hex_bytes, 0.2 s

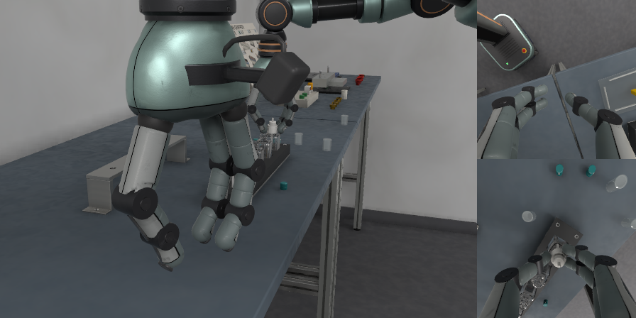R 72 237 1070, 0 100 0, 96 0 28, 17, tips 0 -17 145, 12 17 146, -12 18 146. L -31 151 325, 0 100 0, -64 0 -77, 26, tips 0 22 146, 12 -21 146, -12 -21 147. Base. Camera 1164, 0 28 96, 100 0 0

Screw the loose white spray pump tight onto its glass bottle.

8088038007FE80074FD4780080080080080080080080C801800800800800800800CB1800800800800800800800800800800800800
